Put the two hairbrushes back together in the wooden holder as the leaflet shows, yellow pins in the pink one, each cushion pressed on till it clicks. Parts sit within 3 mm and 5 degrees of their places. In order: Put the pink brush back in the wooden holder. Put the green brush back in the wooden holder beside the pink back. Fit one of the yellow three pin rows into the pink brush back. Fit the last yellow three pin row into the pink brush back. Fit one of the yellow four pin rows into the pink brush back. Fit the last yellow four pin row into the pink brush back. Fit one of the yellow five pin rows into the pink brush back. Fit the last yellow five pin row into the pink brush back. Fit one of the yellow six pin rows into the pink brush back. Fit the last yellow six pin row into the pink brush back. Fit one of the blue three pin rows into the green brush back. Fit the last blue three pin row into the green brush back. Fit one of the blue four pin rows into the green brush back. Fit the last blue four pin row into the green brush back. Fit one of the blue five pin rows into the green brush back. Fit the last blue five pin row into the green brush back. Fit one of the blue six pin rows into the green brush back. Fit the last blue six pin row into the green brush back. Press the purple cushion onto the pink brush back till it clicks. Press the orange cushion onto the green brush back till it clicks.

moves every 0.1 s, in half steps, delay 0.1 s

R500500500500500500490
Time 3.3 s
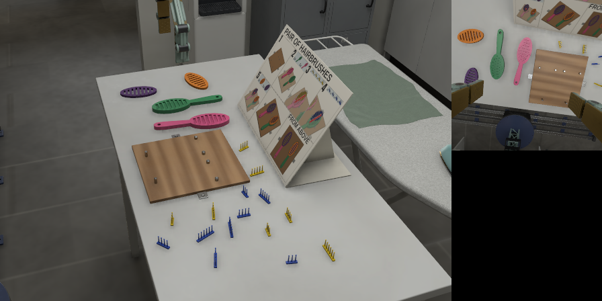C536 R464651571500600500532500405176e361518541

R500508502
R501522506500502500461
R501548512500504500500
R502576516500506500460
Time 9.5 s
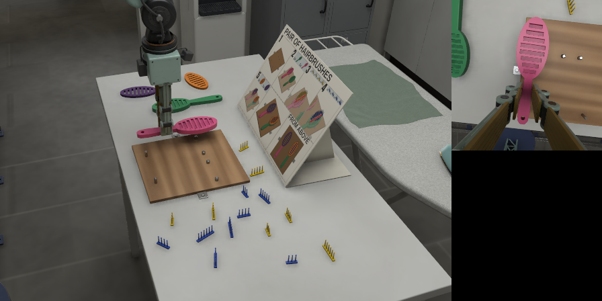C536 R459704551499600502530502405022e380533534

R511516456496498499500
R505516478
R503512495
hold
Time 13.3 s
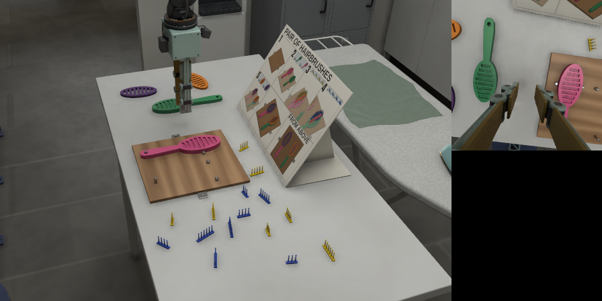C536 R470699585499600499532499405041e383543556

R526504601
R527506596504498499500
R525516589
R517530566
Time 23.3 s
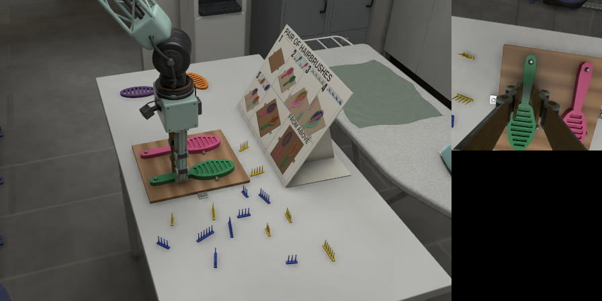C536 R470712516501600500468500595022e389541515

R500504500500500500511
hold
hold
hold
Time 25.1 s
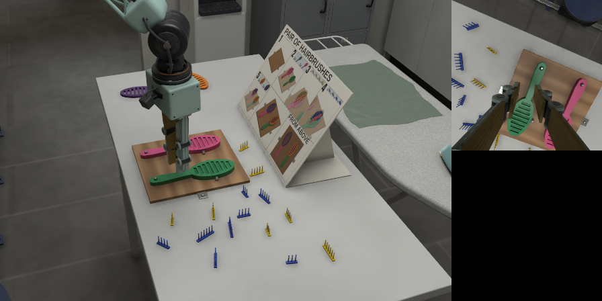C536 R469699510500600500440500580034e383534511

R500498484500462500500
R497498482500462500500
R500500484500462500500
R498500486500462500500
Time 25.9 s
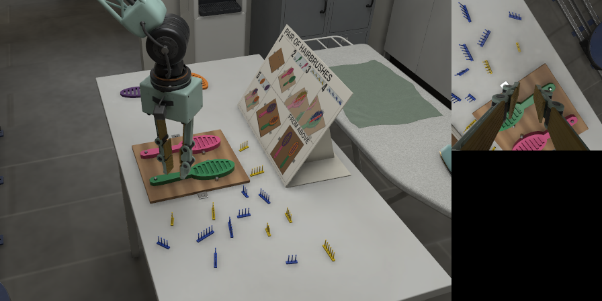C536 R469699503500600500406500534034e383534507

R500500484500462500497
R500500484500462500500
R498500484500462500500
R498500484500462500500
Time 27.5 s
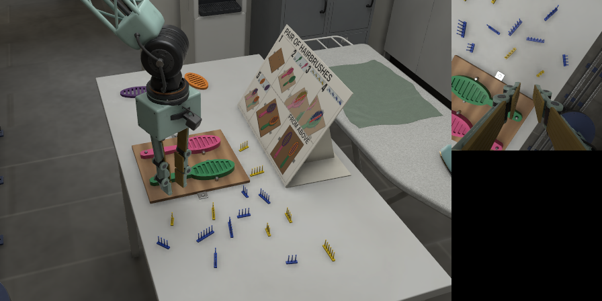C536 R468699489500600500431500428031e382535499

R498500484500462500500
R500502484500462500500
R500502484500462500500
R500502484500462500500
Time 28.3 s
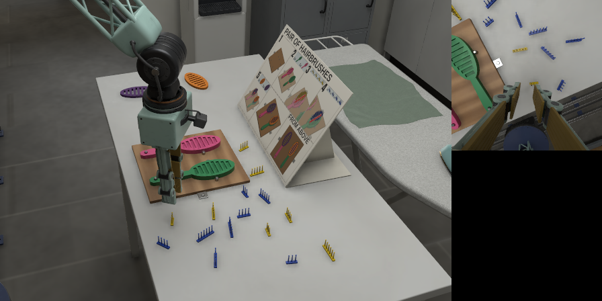C536 R468700482500600500481500402031e382535495

R500512485500466500500
R497520482500478500500
R499530480
R498534484
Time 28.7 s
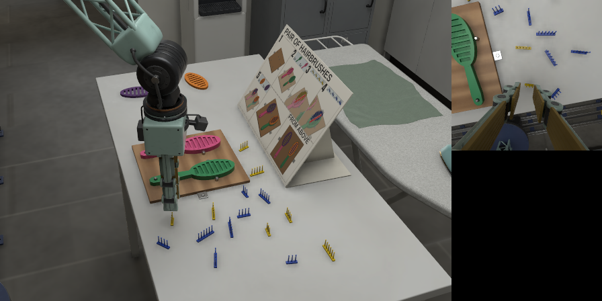C536 R468704478500600500499500400031e384538492

R498526492
R500514500
hold
R500498500
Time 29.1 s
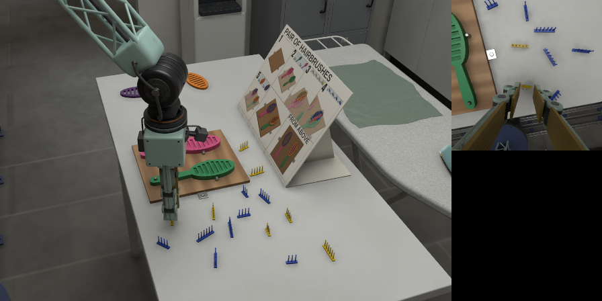C536 R468708477500600500498500400031e386540491

hold
R500502500
R500510500500496500500
R500520502500494500500
R500526502
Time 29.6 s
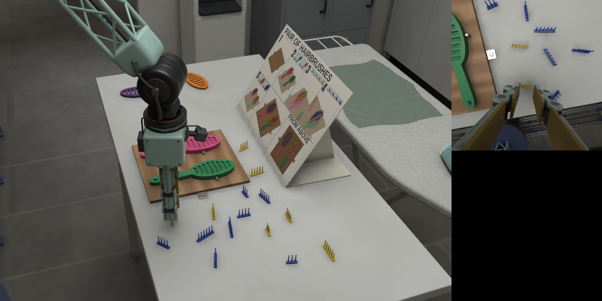C536 R468709477500600500500500400031e387541491

R500524500
R500518500
R500512500
hold
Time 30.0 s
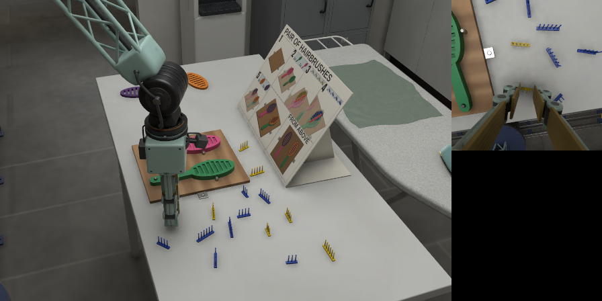C536 R468714477500600500501500400031e389543491

hold
R500498500500500500469
hold
R500500500
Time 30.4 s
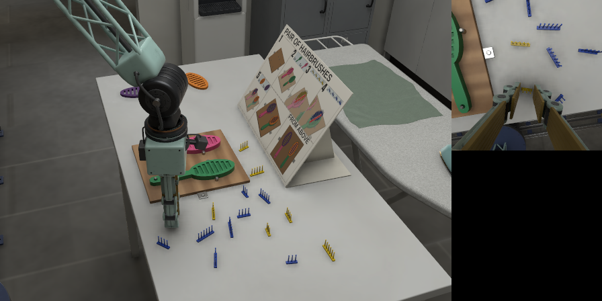C536 R468714477500600500501500400029e389543491

hold
hold
hold
hold
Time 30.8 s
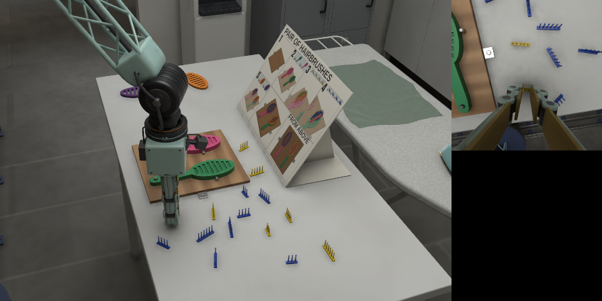C536 R468714477500600500501500400017e389543491

hold
R500486500
R500466502
R502436510
R508422523
R518438555500494500500
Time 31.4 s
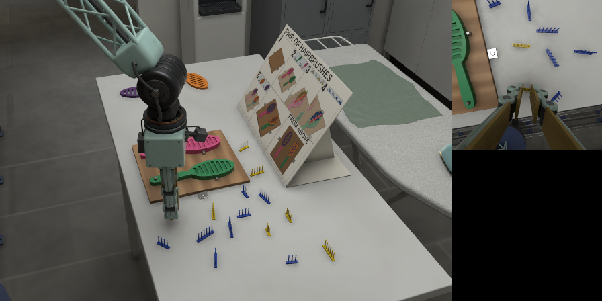C536 R468705479501600500501500400017e383537493

R529470588500488502500
R535494607499486502500
R536498610500488502500
R536500608501488498500
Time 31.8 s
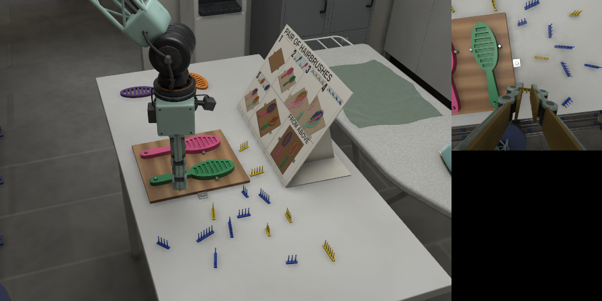C536 R474698497499600499509499400017e386537506

R535502607503486497500
R535502607504486499500
R533502607502486500500
R534502609502486500500
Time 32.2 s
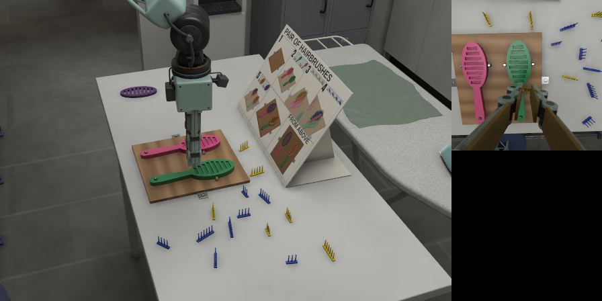C536 R481698520499600499518499402017e389542519

R535502607503486497500
R535502605503488497500
R534502601503488497500
R528508586501490498500
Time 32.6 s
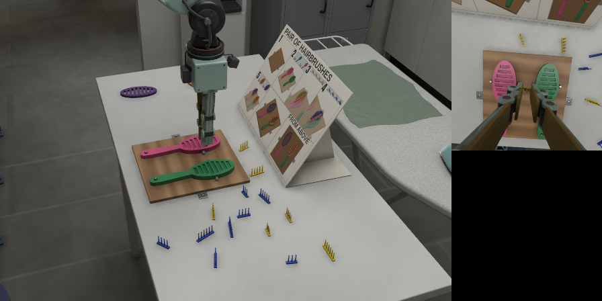C536 R488698542499600499528499404017e393548532

R521516567502494500500
R512518540504496499500
R507520519
hold
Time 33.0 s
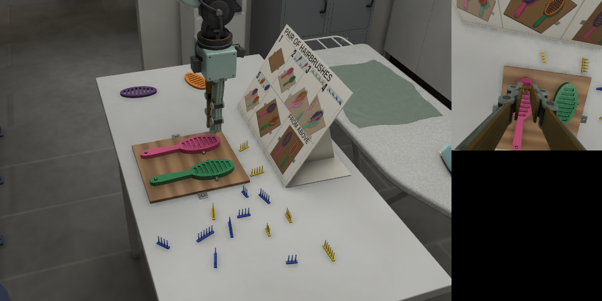C536 R492702555499600499532499405017e396553537

R500504500
hold
hold
hold
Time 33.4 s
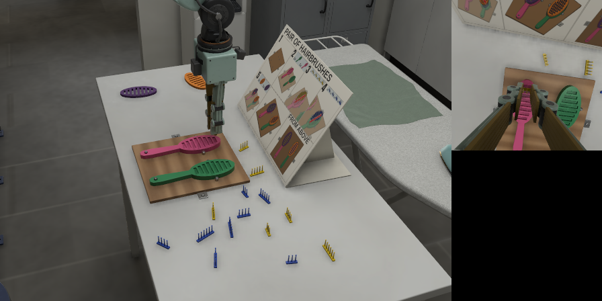C536 R492703555500600500532500405017e396553537

R500512500
R500526500
R502528500
R500518500
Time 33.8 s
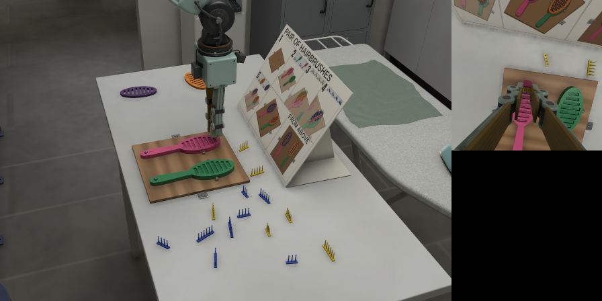C536 R492707555499600500532500405017e397555537

R500510500
R500510500
R500510500
R500508500
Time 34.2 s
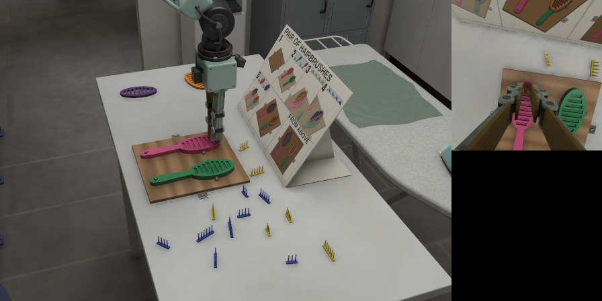C536 R492709555500600500532500405017e398556537

R500504500
hold
hold
R500502500500502500516
hold
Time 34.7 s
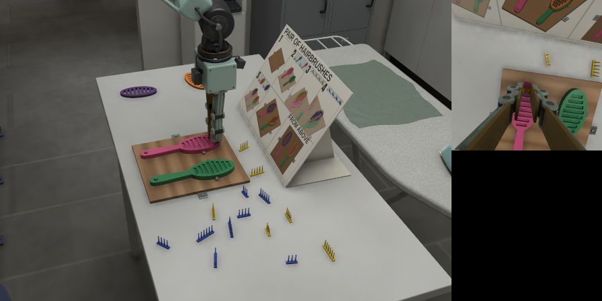C536 R492709555500600500532500405017e398556538

R500502500500500500500
hold
hold
hold
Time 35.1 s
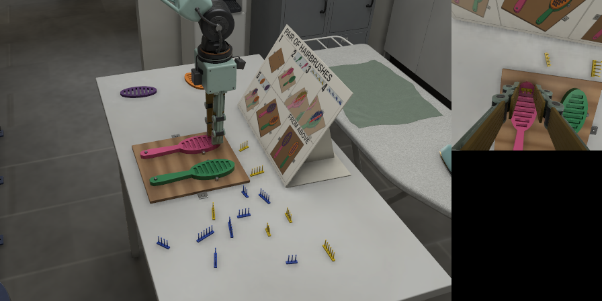C536 R492709555500600500532500405033e398556538

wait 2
R500492500
R500480500
R500464500
R500454500
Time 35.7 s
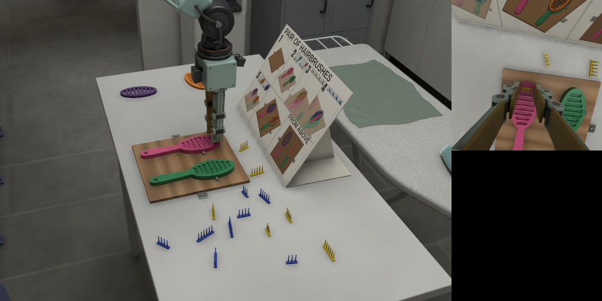C536 R492705555500600500532500405033e397554537

R500460500
R500472500
R500488500
hold
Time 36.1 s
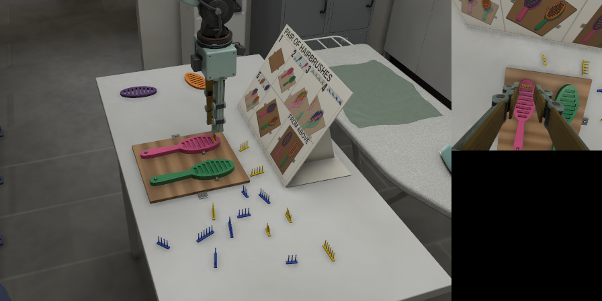C536 R492699555500600500532500405033e395551537

hold
hold
hold
B500494500
B500483500
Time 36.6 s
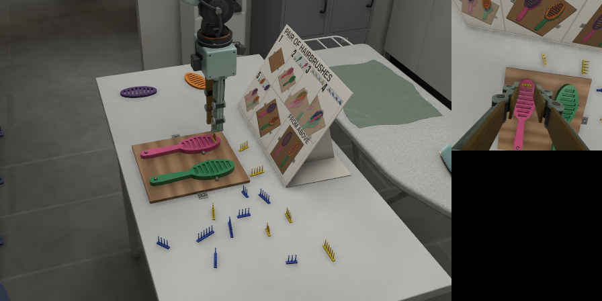C536 R492699555500600500532500405033e395551536

B500469500
B500458499
B500449499
B500443499
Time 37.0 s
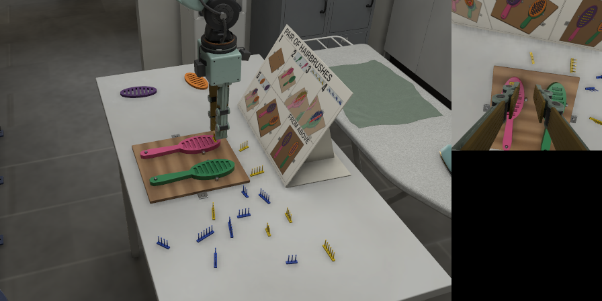C536 R497699542500600500532500405033e400551521

B500440500
B500439500
B500440499
B500444499
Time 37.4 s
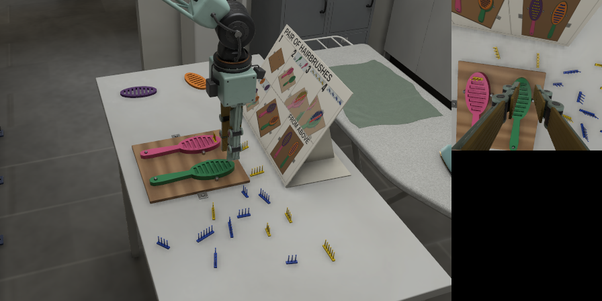C536 R505699517500600500531500405033e408551496

B500451499
B500461500
B500473500
B500485500
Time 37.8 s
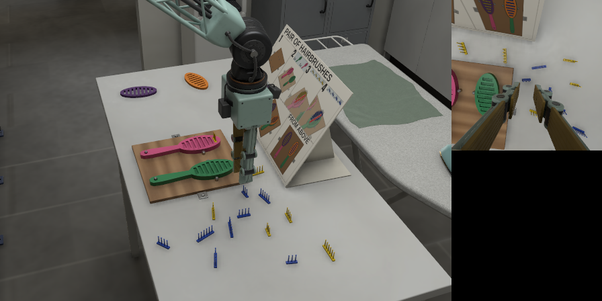C536 R511699498500600501531501405033e414551479

hold
hold
hold
hold
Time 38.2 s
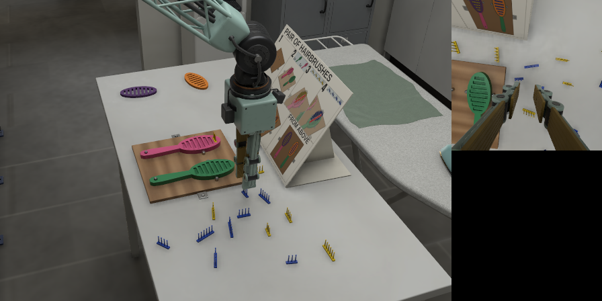C536 R512699496500600500531500405033e414551478

hold
hold
R507500486
R515500469500502500497
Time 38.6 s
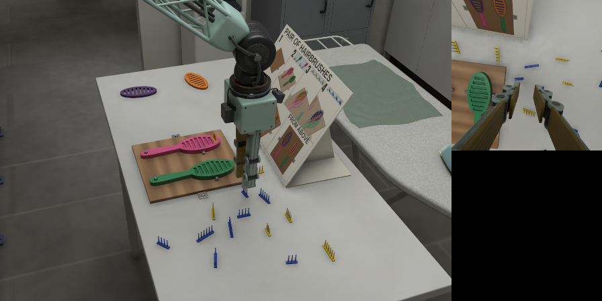C536 R512699495500600500531500405033e414551478

R529500443500504500500
R540502424500506500496
R547504410500508500500
R545514410500508500500
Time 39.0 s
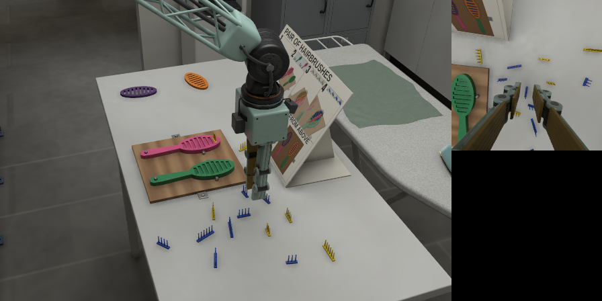C536 R520699480499600500527500404029e419556469

R536528429
R524542455
R511540479
R504526493
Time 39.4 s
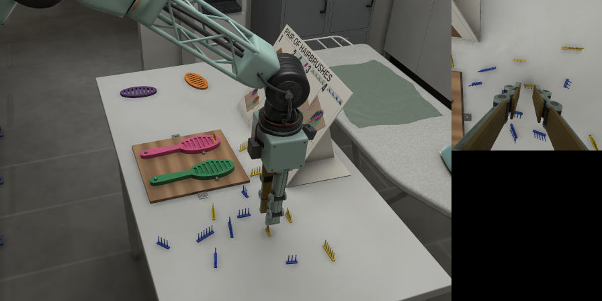C536 R526706469498600501525501403029e424564463

R500512500
hold
hold
hold
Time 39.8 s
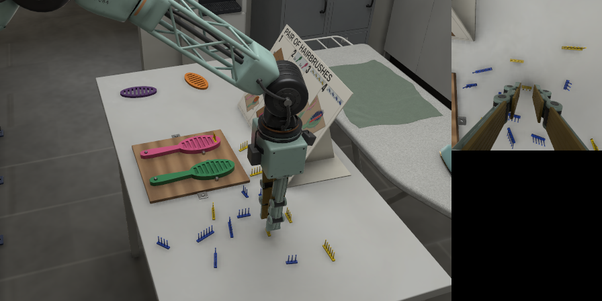C536 R526708469499600500526500403029e425564463

hold
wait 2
R500502502
hold
hold
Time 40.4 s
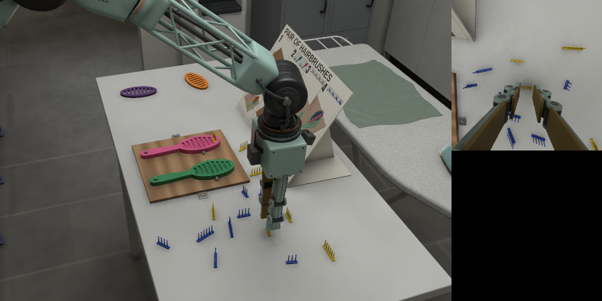C536 R526708469499600500526500403029e425564463

hold
R498504499500502500500
R495510497500504500500
R495516497
R498520499
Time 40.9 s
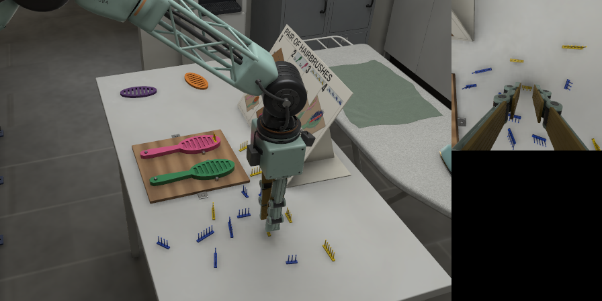C536 R525710469499600500524500403029e425564463

R500520500
R500518500
R500512500
R500508500
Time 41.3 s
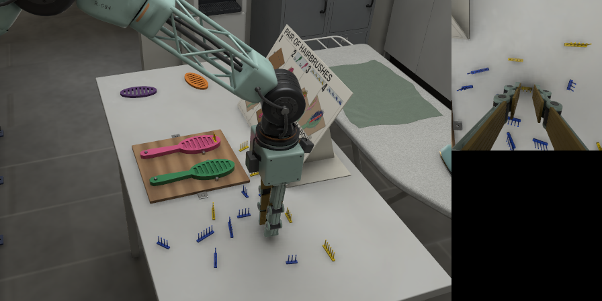C536 R525713469499600500524500403029e426566463

hold
R500502500500500500470
hold
hold
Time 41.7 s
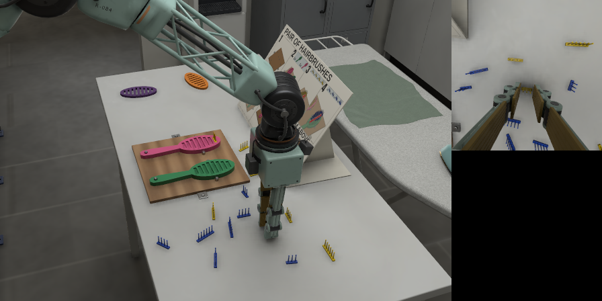C536 R525714469499600500524500403025e426566463

hold
hold
hold
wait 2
R500484500
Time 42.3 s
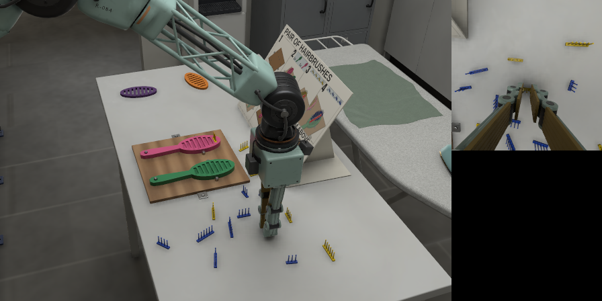C536 R525714469499600500524500403017e426566463

R500464502
R494436510
R485422522
R462438553500498500500
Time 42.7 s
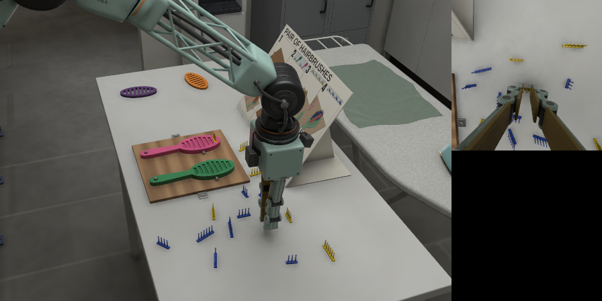C536 R524705470500600500524500403017e422559464

R446468580
R437494594499498502500
R435498595499496504500
R435500595501496504500
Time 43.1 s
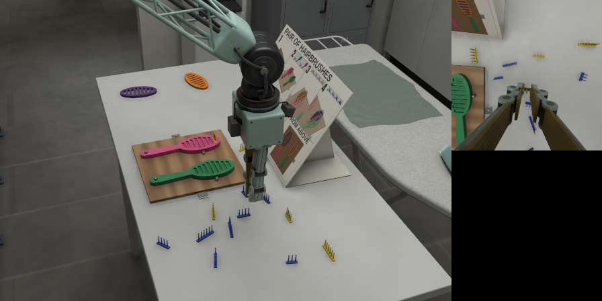C536 R513699487501600499525499403017e413549475

R435500593
R435498593503498503500
R435500595503496503500
R435500595
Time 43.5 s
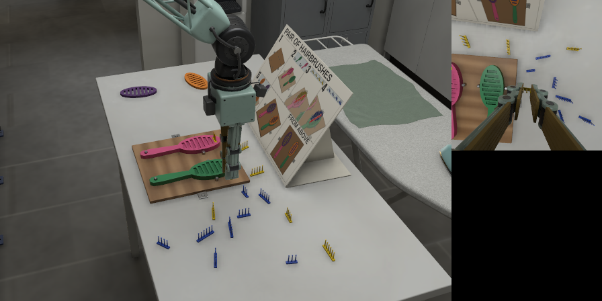C536 R499699507501600500527499404017e406542486

R435500595500496502500
R435500595
R437500594501496504500
R437500592
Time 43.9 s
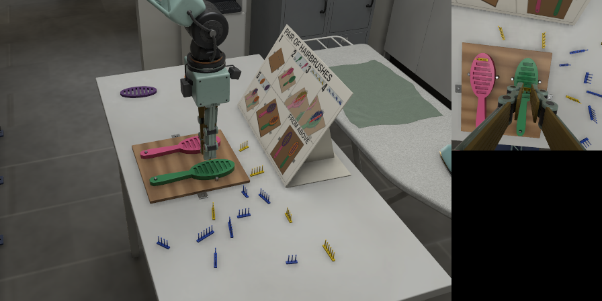C536 R485699527501600499529499404017e398538498

R440502590503498503500
R447508577502498501500
R458514560
R476518537
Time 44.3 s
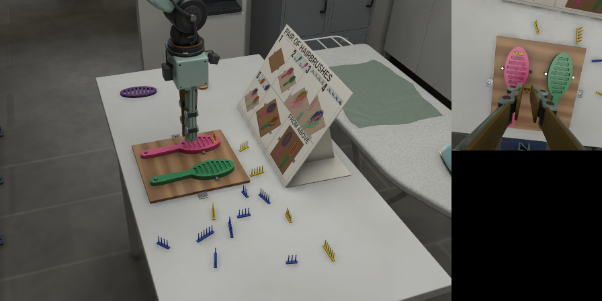C536 R473700544501600499531499405017e393537508

R489518515
R497512503
hold
R500500500
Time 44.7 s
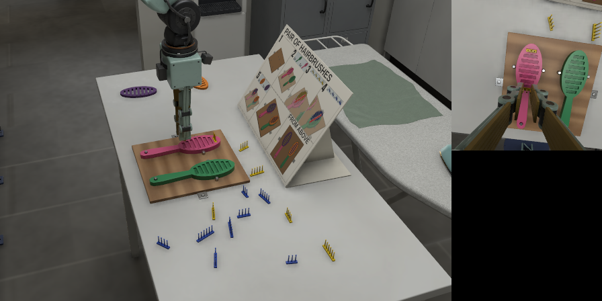C536 R471703548500600500531500405017e393538509

hold
hold
hold
R500514500
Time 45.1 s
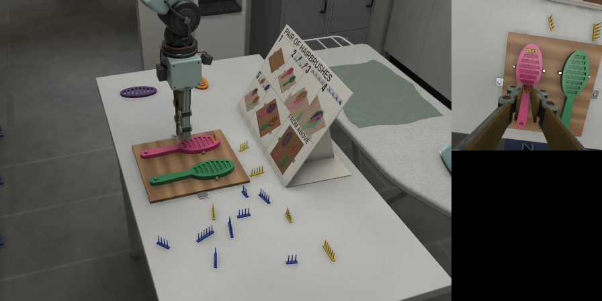C536 R471703548500600500531500405017e393538509

R500526500
R500528500
R500516500
R500510500
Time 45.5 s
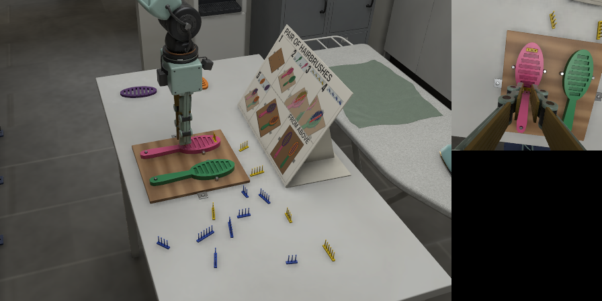C536 R471707548499600500531500405017e395541510

R500510500
R500510500
R500508500
R500506500
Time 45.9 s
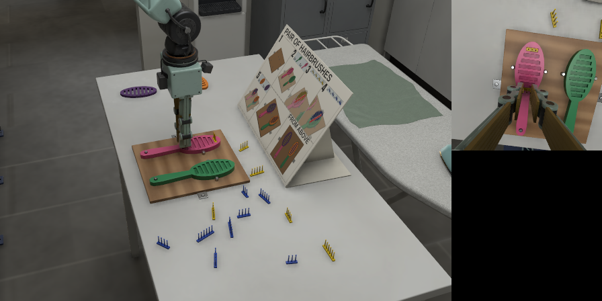C536 R471709548500600500531500405017e396542510

hold
hold
R500502500500500500516
hold
hold
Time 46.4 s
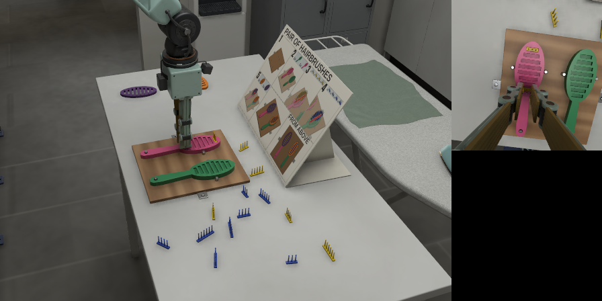C536 R471709548500600500531500405017e396542510

hold
hold
hold
hold
